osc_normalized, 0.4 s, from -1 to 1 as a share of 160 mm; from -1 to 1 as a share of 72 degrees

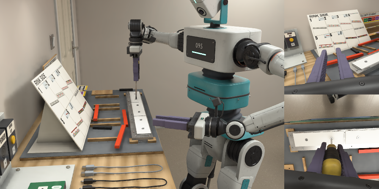R 296 -316 152, 0 0 -100, 53 85 0, 29. L 465 213 130, 69 -72 0, -72 -69 0, 24. Base. Camera 972 1128 531, -42 -86 -28, -90 44 -1

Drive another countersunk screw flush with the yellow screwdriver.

[0.017, 0.013, -0.001, -0.001, 0.001, -0.637, 0.71, 0.000, 0.000, 0.000, 0.000, 0.000, 0.000, 0.63, 0.000, 0.000, 0.000]
